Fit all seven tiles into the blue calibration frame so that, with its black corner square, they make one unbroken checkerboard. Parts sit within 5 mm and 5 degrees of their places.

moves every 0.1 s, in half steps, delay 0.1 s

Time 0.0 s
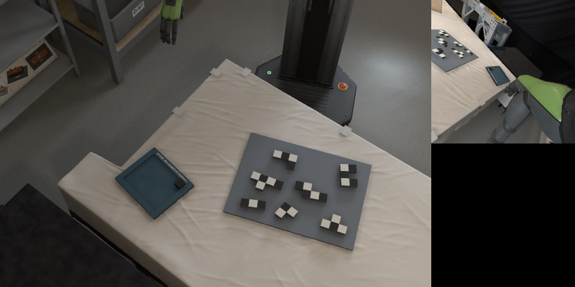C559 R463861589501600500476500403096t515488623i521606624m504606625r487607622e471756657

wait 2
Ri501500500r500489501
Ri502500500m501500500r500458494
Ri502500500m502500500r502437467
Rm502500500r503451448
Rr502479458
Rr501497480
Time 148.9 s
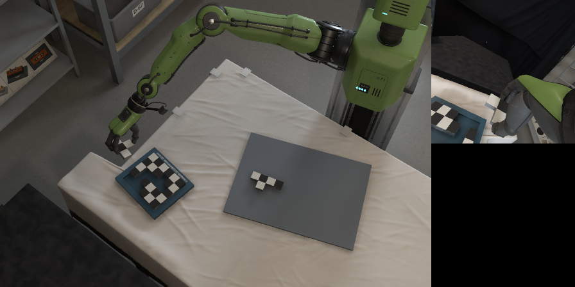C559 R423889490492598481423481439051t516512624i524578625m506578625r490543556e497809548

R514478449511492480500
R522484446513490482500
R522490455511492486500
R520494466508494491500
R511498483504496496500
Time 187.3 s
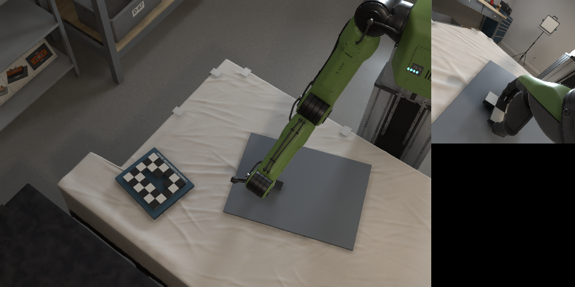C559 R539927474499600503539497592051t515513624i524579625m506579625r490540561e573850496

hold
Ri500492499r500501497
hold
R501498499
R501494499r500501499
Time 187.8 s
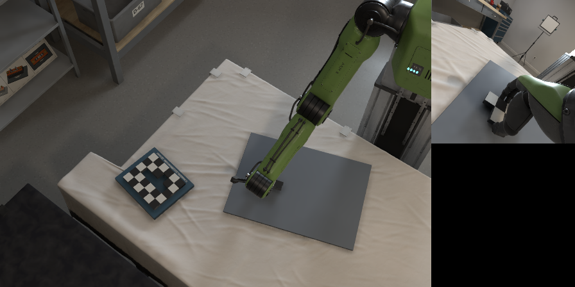C559 R539927474499600503539497592051t515513624i524579625m507579625r490541557e573850496

R501486499
R500478500500498500500
R499472501
R499474501497496503500
R499480501494496503500
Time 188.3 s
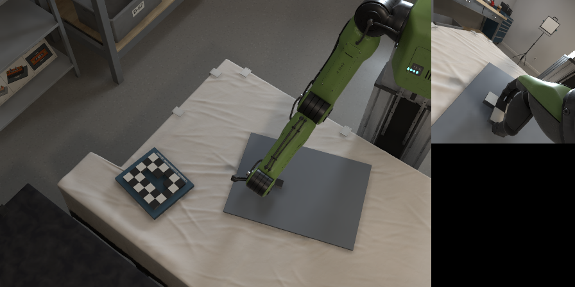C559 R539922473499600503538497592051t515513624i524578625m507579625r490542556e574851499

R500488503494496503500
R501494501496496501500
hold
R500498500
hold
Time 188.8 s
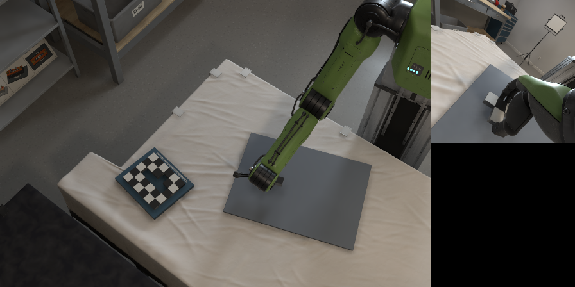C559 R539919474497600499535502594051t515513624i524578625m507579625r490542556e576852503

hold
R489498509500500503500
R476496516500500506500
R458492526500498508500
R445488533501496510500
R432486543501496513500
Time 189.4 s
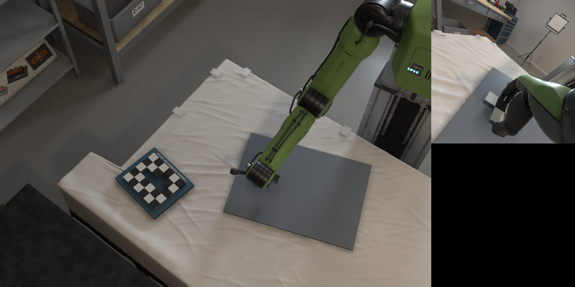C559 R534919476493600500534503594051t515513624i524578625m507579625r490542556e574852505

R428484547501496513500
R425482553503494514500
R425480556503494514500
R427478557503492514500
R428474558503492514500
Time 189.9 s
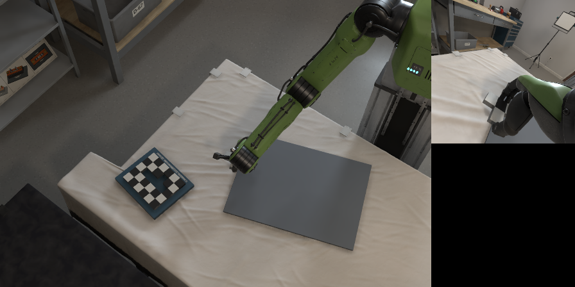C559 R515915489482598501529505595051t515513624i524578625m507579625r490542556e565849514

R431474558504490513500
R432474560504490513500
R432474560506488511500
R434474561506488511500
R438476565507486510500
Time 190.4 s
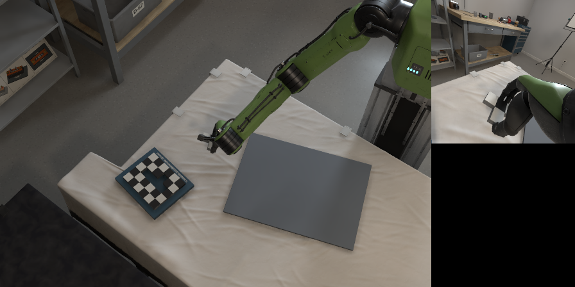C559 R497909504471596503520503598051t515513624i524578625m507579625r490542556e558844524

R441476571510484510500
R444476574511482508500
R448478575513480507500
R451478575514478506500
R452476577514476506500
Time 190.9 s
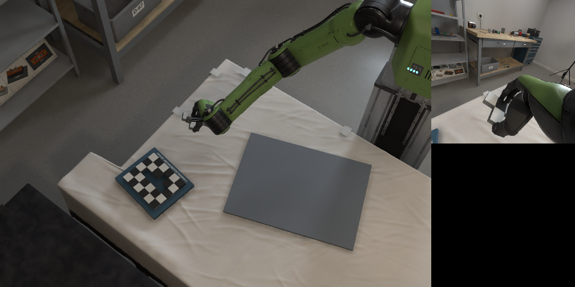C559 R481903523463593506505496600051t515513624i524578625m507579625r490542556e553839536

R451474575514476506500
R451470575516476507500
R452468574514474508500
R455470568514472508500
R461472560514470506500
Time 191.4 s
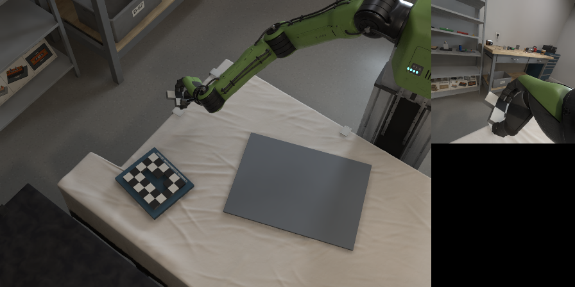C559 R468896543456589509484482597051t515513624i524578625m507579625r490542556e550831549

R465472553514470503500
R469476545514470503500
R473476541511468503500
R473476536511468503500
R472472528510468501500
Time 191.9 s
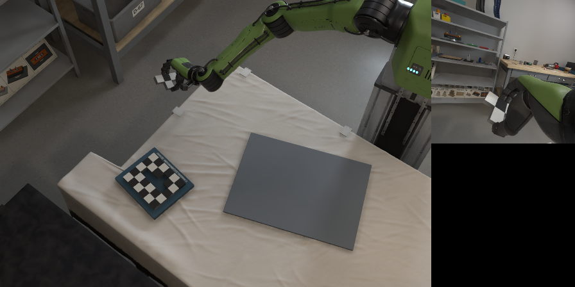C559 R459890557451587507459470586051t515513624i524578625m507579625r490542556e548821561

R473470521511468500500
R473468516510468499500
R476468507507468499500
R477470500507468499500t502515498r499501500
R480470492507468496500
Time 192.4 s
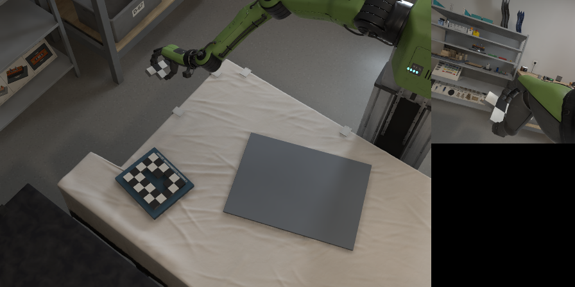C559 R451882562451587500436464567051t515513624i524578625m507579625r490542556e546809569

R482470485507468496500
R483470475506468494500
R484472468504468493500
R484470462506468491500
R483466455506468491500
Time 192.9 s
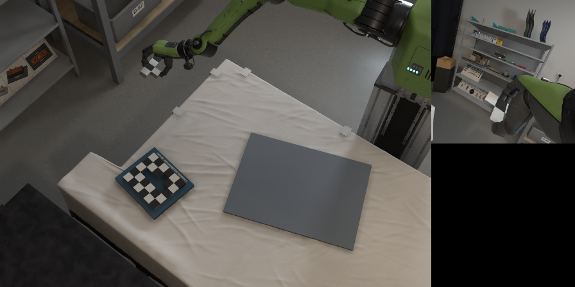C559 R446875558456590491417464544051t516513624i524578625m507578625r489543556e540796569

R481466448506468491500
R481466442506468491500
R484466439506468491500
R485464435506468491500
R488464427504468493500
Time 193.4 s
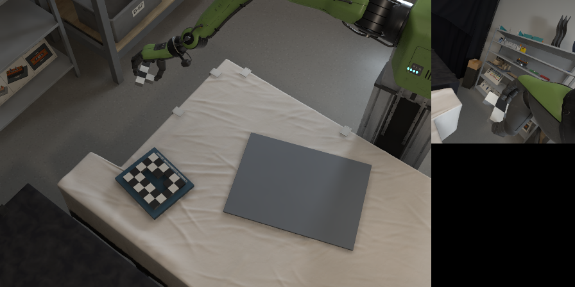C559 R441866544467593484406470516051t516513624i524578625m507578625r489543556e534784563

R492462419506468494500
R495460417506468494500
R497460415506468491500
R500460415506468491500
R502460415507468493500
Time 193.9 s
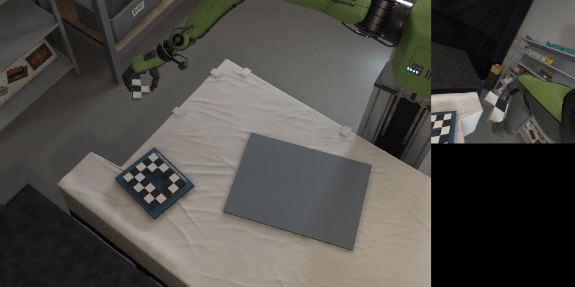C559 R439857523479596481404476487051t516513624i524578625m507578625r489543556e528774553

R508462415507468493500
R512462414508468491500
R515466414510470493500t500515498m499492499
R518468416511470494500
R521470419513470496500
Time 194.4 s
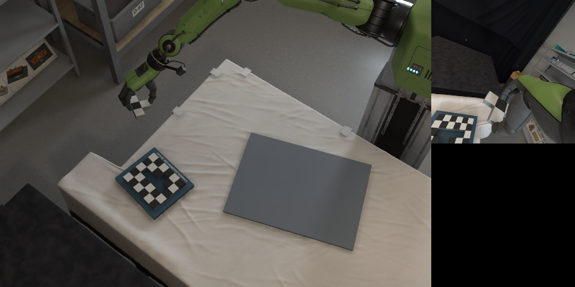C559 R441847501491598484410485458051t516513624i524578625m506578625r489543556e524765539

R522470424513470496500
R524476431513472496500
R524480439513476496500
R520484452508482497500
R514488466506486497500
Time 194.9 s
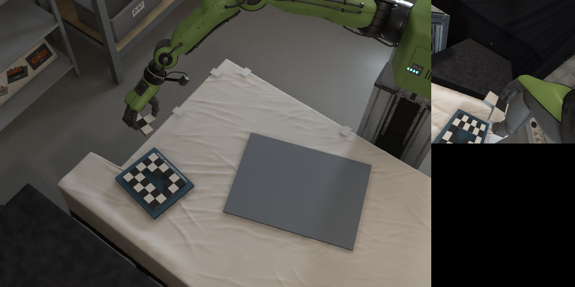C559 R446841482498600494424495436051t516513624i524578625m506578626r489543556e523758525

R507492484
R501496496
hold
hold
R501500499
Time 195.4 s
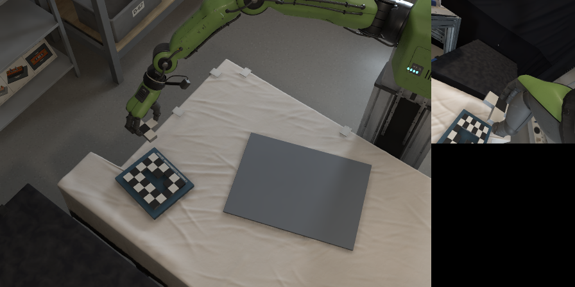C559 R448839477500600497428498431051t516513624i524578625m506578626r489543556e523757521

R501506499e500508500
R500514500e500516500
R500524500t499516498e500526500
R500532500e499532499
R500540500e499540499
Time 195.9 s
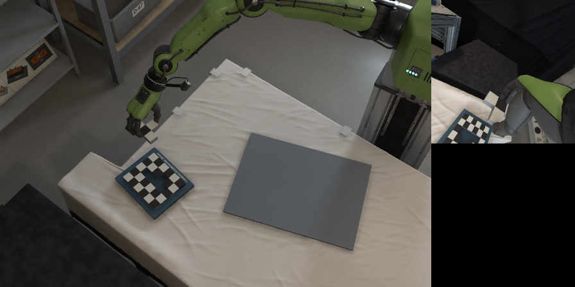C559 R448842477500600497428497431051t515513624i524578625m506578626r489543556e523760521

R500546500e500546497
R500552500e500548497
R499558499e500550494
R499556499e499548496
R499550499e500546497
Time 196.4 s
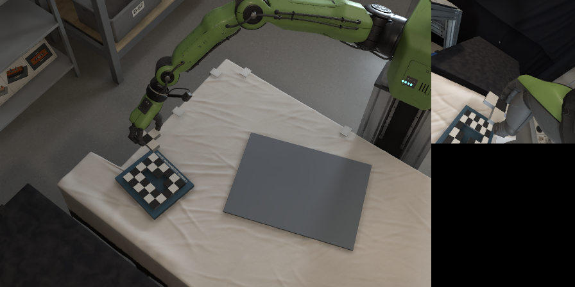C559 R448855478499600497427498431050t514513624i524578625m506579626r489543556e523772521

R499546499e500546500
R499546499e500546500
R497546500t502515498e500546500
R497550500e500546500
R499550499e499546499
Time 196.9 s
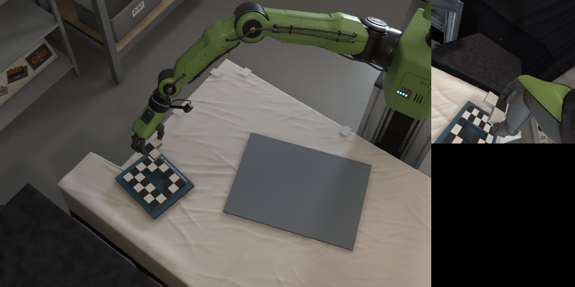C559 R448868477499600497427498431050t514513624i524578625m506579626r489543556e523784521

R499546499e500546500
R499544499e500546500
R499546499e500546500
R500548500e500546500
R497548500e500546500
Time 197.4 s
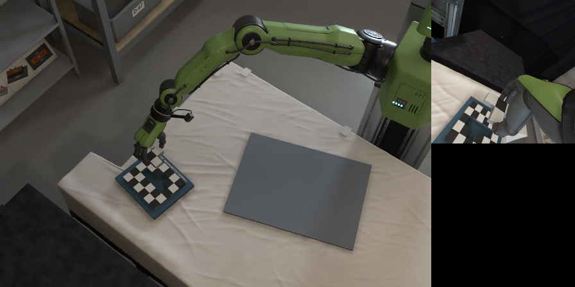C559 R448880477499600497427498431051t515513624i524578625m506578626r489543556e523797521

R497550500e500548497
R499550499e500546497
R499548499e500546500
R499548499e500546500
R499548499e500546500
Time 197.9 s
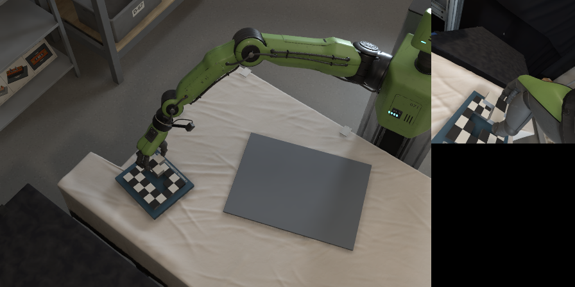C559 R448893477499600498427498432051t515513624i524578625m506578626r489543556e523809521

R499548499e500546500
R499548499e500546500
R497546500e500546500
R497546500e500546500
R499546499e500546500
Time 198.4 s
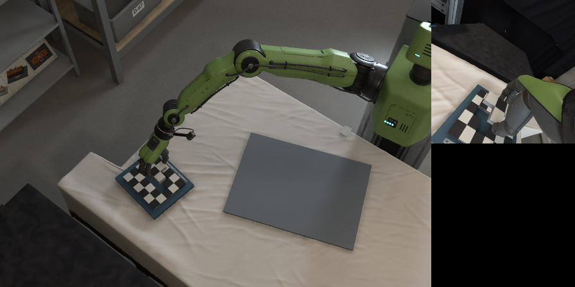C559 R448905477499600497427498431051t515513624i524578625m506578626r489543556e523822521

R499542499e500544500
R499534499e500542503
R499526501e500532503
R500518500e500518500
R503508500
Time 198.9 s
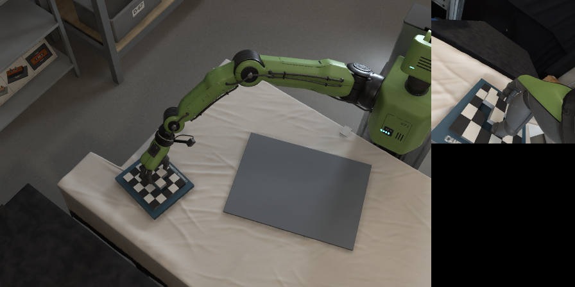C559 R448915477500600497428497431051t515513624i524578625m506578626r489543556e523833521

hold
hold
hold
R500506500501500501500
R500510503504502501500
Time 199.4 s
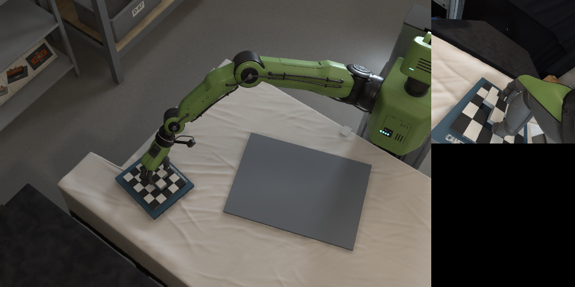C559 R448917477500600497428497431051t515513624i524578625m506578626r489543556e523834521

R500512503
R500512503
R501510501501500501500
hold
hold
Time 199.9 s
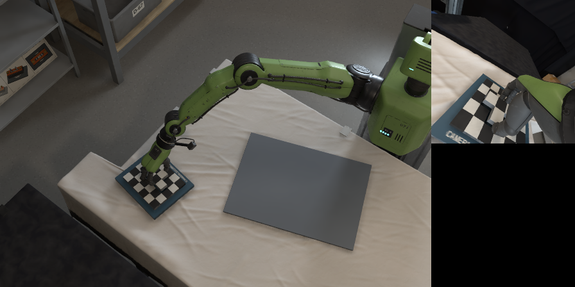C559 R448919478498600499427498432051t515513624i524578625m506578626r489543556e523835520

hold
R500500500
R500506500e500508500
R500510500t500515498e500514500
R500510500e500514500
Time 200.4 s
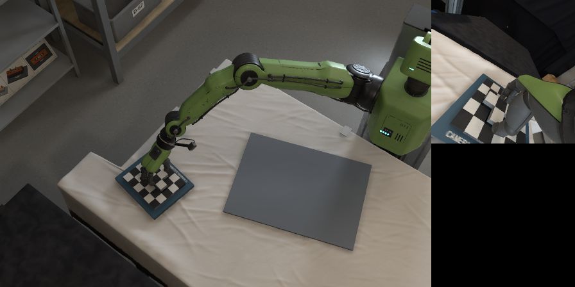C559 R448920478498600499427498432051t515513624i524578625m506578626r489543556e523835520

Re500508500
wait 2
R501500499
hold
R501500499
hold
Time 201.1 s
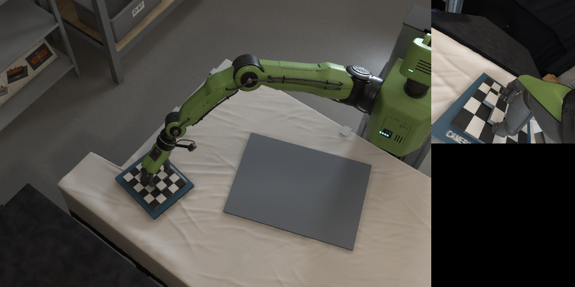C559 R448921478498600499427498432051t515513624i524578625m506578626r489543556e523837520

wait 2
R500500500
R500502500
R500504500
R501504499
R500504500500500500500
R500504500501500501500
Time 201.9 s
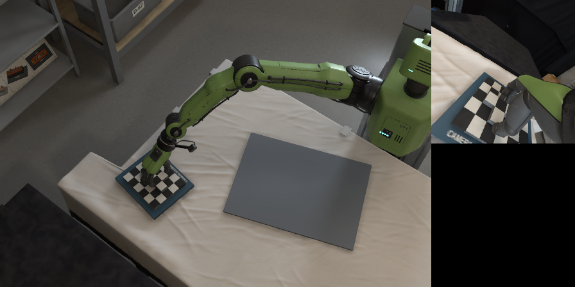C559 R448922478498600500427498432051t515513624i524578625m506578626r489543556e523837520

hold
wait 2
R500502500
R500504500
R500504500
hold
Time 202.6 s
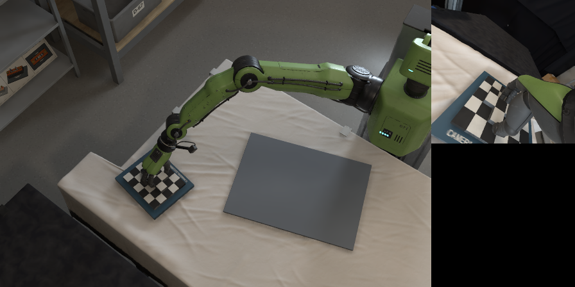C559 R448923478498600500427498432051t515513624i524578625m506578626r489543556e523837519

hold
Rt501513499i499494500m500493498
Rt500506500i500497500m500497499
Rt500499500i500501500m500501500
Rt500498500i500502500m500502500
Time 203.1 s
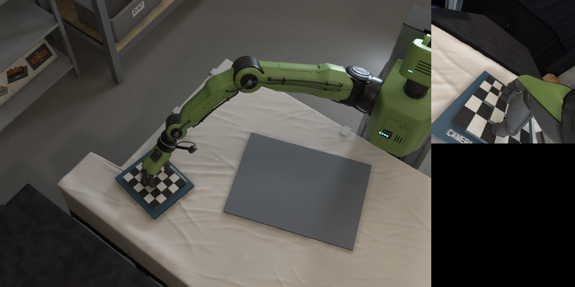C559 R448923478498600500427498432052t515512624i524579626m506579625r489543556e523838519

Rt500497500i500503500m500503500
Rt500496500i500504500m500504500
Ri500504500m500505500r500499504
Rt500499500m500503500r500499505
Rr501499505
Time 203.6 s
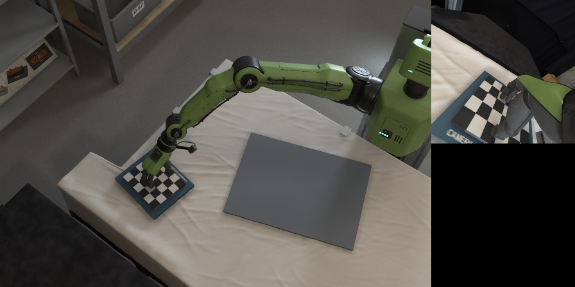C559 R448923478498600500427498432062t515508624i524584626m506585626r489542558e523838519

Rr501499505
Rt500501500r500499504
Rr500499504
hold
hold
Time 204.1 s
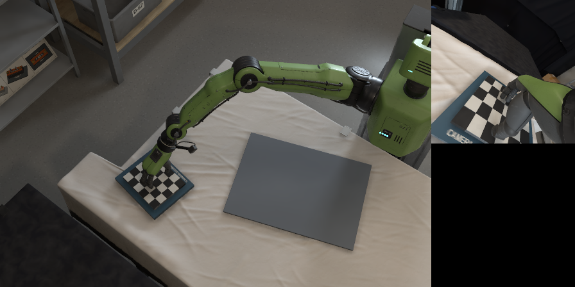C559 R448923478498600500427498432061t515508624i524584626m506585626r490541565e523838519

R500494500499498499500
R501486501499494499500
R501474501497490497500
R501464504496486496500t500496500i500505500m500504500
R501454513496482496500t500488500i500513500m500513500
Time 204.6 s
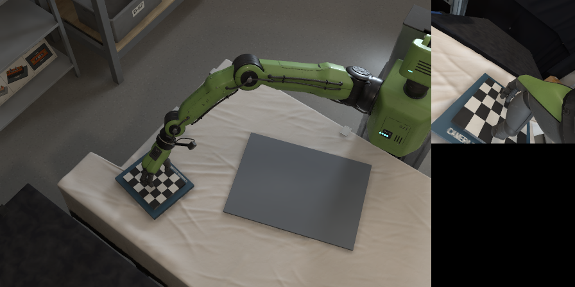C559 R448919478499600499430499428061t515508624i524585626m506585626r490540566e523837521

R502446524494480494500t501480499i500520499m500520500
R499440538494480494500
R497442551497480494500
R495448559497482494500t500498499
R496454564497484494500
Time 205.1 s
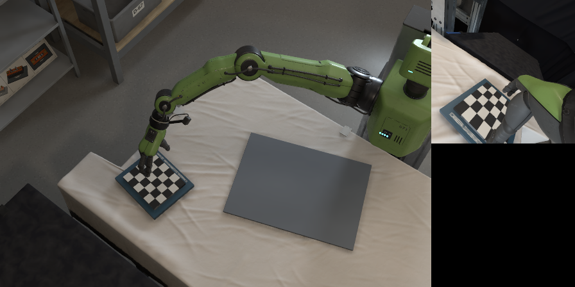C559 R447905487504600495444498417096t515488623i524606624m506605626r490540566e524836529

R495464565499490496500m500501500
R496470561500492497500
R499480550
R499488535
R499496518500500500500
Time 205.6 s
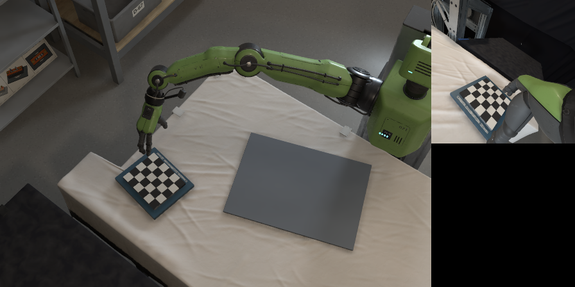C559 R446898502508600494451498413096t515488623i524606624m506606626r490540566e524839534

hold
hold
R501498499
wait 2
R500492500e500488500
R501478499e500474500
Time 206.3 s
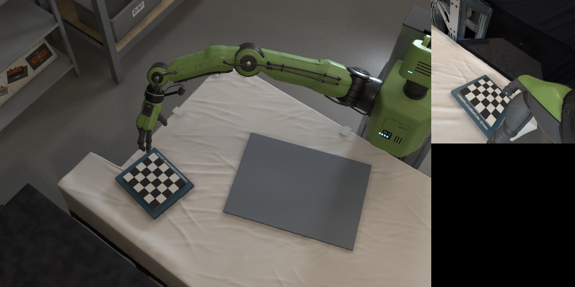C559 R446897503508599494451498413096t515488623i524606624m506606626r490540566e524839535

R501462499e500460500
R503450500e500456500
R500442500e500452497
R500444500e500452497
R501452499e500454500
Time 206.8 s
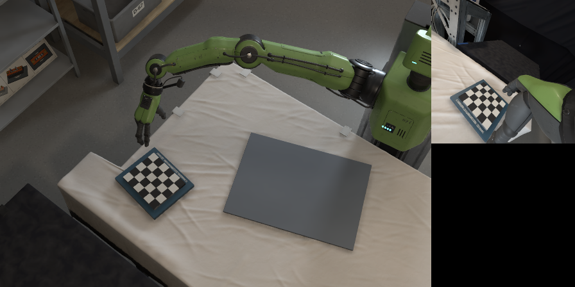C559 R446886503508599494451498413096t515488623i524606624m506606626r490540566e524830535

R503458500e500454500
R503466500e500458503
R501482501e500474503
hold
hold
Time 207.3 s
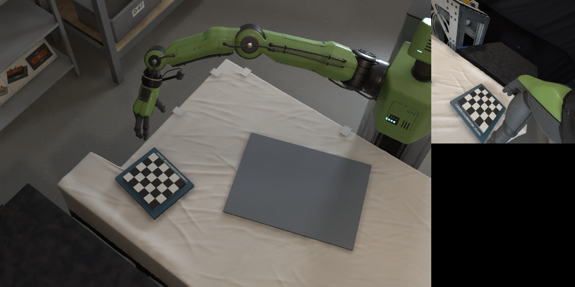C559 R446877503508600494451498413096t515488623i524606624m506606626r490540566e524819535

hold
hold
hold
hold
hold
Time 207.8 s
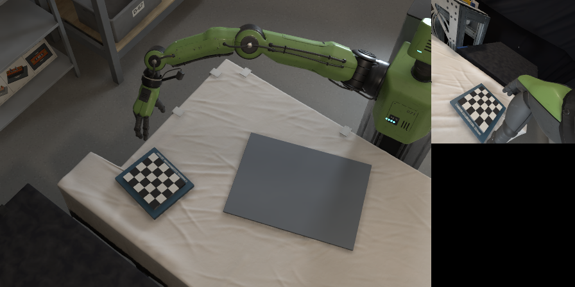C559 R446878503508600494451498413096t515488623i524606624m506606626r490540566e524819535

hold
hold
hold
hold
hold
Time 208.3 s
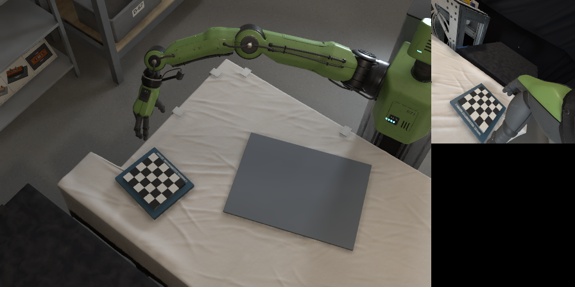C559 R446878503508600494451498413096t515488623i524606624m506606626r490540566e524819535

hold
hold
hold
hold
hold
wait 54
done
